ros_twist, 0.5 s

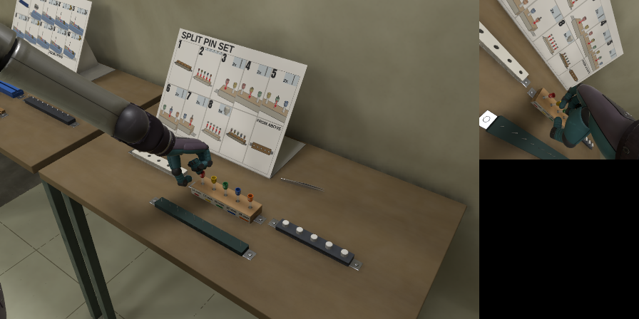R 583 218 77, 12 -31 -94, 96 26 3, 9, tips 17 29 105, 18 64 107, 6 44 73, -10 40 65, -21 39 59. Base. Camera 181 -443 725, 50 62 -61, 78 -63 0

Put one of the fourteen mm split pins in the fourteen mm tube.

twist: {linear: {x: -0.067, y: -0.047, z: -0.082}, angular: {x: -0.60, y: -0.13, z: -0.02}}
gripper: {position: 0.005}
thumb: {thumb_x: 0.000, thumb_y: 0.010, thumb_z: -0.001}
index: {index_x: 0.001, index_y: -0.010, index_z: -0.004}
middle: {middle_x: 0.000, middle_y: 0.000, middle_z: -0.004}
ring: {ring_x: 0.001, ring_y: 0.000, ring_z: -0.004}
little: {little_x: -0.001, little_y: 0.000, little_z: -0.004}
cmd_vel: {linear: {x: 0.000, y: 0.000}, angular: {z: 0.000}}
